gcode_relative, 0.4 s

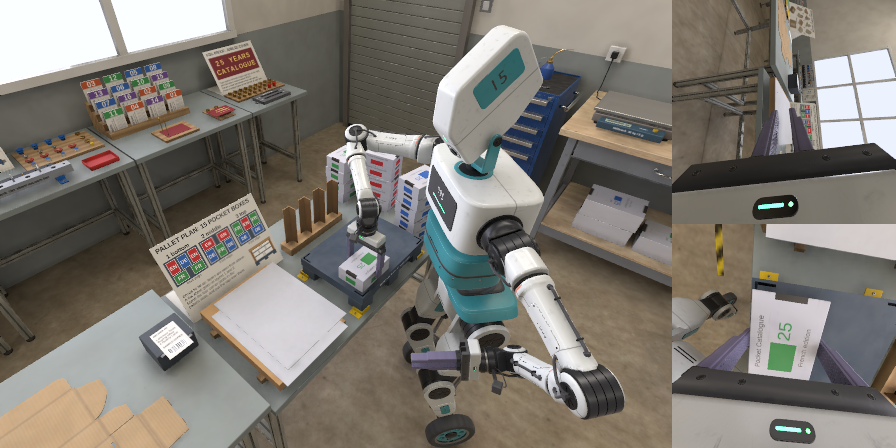R 327 -113 123, 0 0 -100, 67 -74 0, 115. L 256 294 154, 96 -21 -18, 17 -3 98, 20. Base. Camera 542 841 1122, -9 -77 -64, -99 12 0

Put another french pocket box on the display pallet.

T1 G91 G1 X-0.1 Y-0.8 Z38.0
